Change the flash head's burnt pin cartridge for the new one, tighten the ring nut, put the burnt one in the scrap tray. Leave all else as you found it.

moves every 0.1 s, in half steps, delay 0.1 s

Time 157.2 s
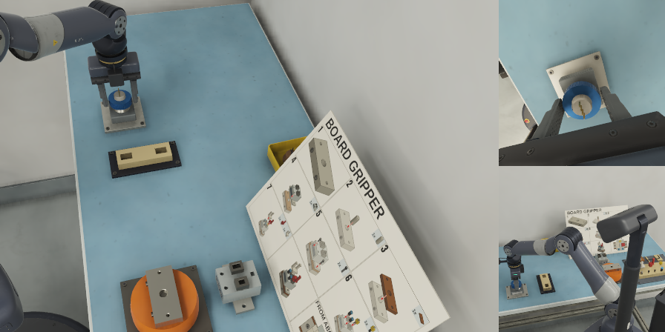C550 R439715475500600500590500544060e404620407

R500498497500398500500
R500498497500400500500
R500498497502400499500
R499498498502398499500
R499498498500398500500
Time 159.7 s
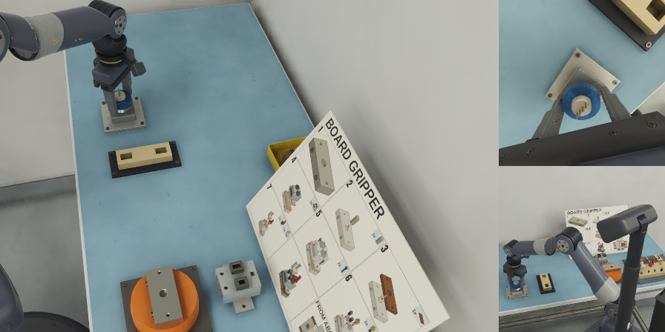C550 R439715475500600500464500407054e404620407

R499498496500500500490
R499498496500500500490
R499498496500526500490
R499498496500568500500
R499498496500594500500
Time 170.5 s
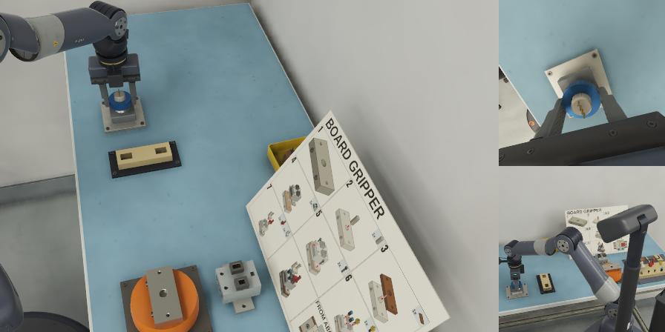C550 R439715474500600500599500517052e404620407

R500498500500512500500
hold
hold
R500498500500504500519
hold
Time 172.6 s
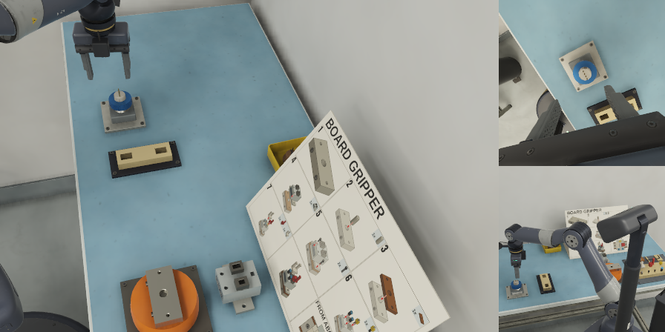C550 R437691470500600499599500512072e399611398

R500498497
hold
hold
hold
hold
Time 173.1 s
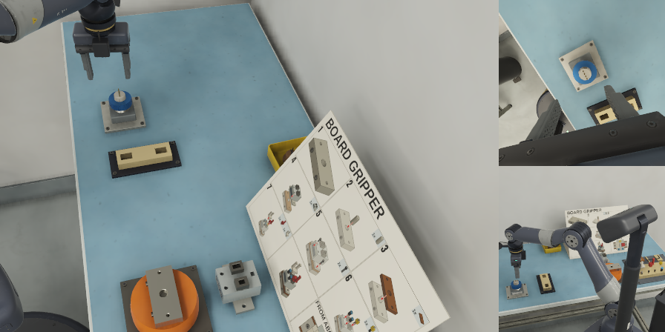C550 R437691470500600499599500512072e399611398

hold
hold
hold
hold
hold
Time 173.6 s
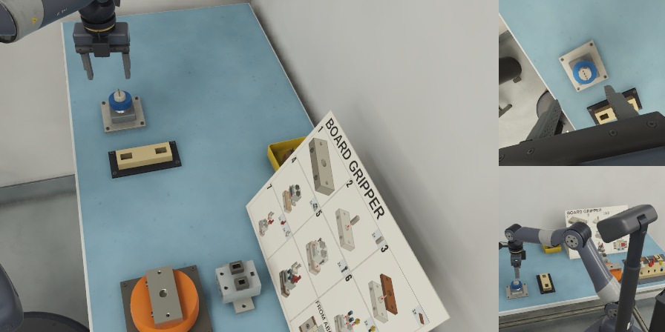C550 R437691470500600499599500512072e399611398

done
